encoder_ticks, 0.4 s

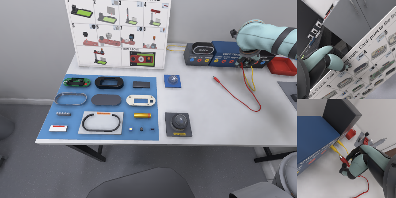R joints 75 91 -76 92 98 -107 161, 499 -558 870, 10 -3 -99, -20 -98 0, 2, tips 16 28 90, 16 47 91, 5 38 53. L joints -62 12 52 105 60 -49 48, -127 631 732, -1 -1 -100, -1 -100 1, 0, tips 12 -38 103, 17 -48 105, 3 -47 105. Torso joints 172. Base. Head -14 46. Camera 179 -20 1273, 50 -17 -85, -24 -97 5
2905,3084,1178,3093,3161,830,3879,2,16,28,90,16,47,91,5,38,53,1343,2179,2641,3243,2729,1492,2595,0,12,-38,103,17,-48,105,3,-47,105,172,0,0,2048,1885,2568

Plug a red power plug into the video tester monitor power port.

2883,3002,1175,2979,3124,873,3863,0,15,34,88,16,42,89,5,38,53,1341,2179,2642,3244,2730,1492,2595,0,14,-62,89,17,-29,95,4,-39,101,172,0,0,2048,1886,2568
